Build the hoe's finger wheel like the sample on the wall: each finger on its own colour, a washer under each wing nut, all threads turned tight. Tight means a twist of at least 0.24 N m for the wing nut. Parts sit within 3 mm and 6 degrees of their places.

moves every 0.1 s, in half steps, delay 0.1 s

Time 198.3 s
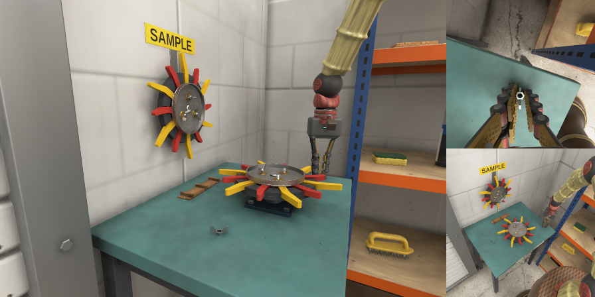C512 R577556438500600501599500489012e598401379

R472420469500436500500
R463408462500416500500
R459412455500402500500
R458434453500396500500
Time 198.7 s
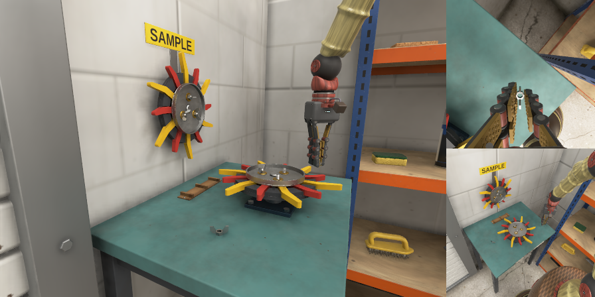C512 R570538430500600502588500548012e597388368

R458458453497396499500
R459480455497396499500
R457490456500396500500
R458498451500398500500
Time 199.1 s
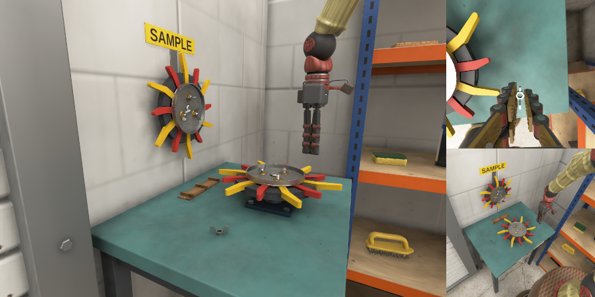C512 R562533422500600501539499592012e593383362

R458496451500398500500
R458496453498396501500
R458496453498396501500
R458498453498396501500
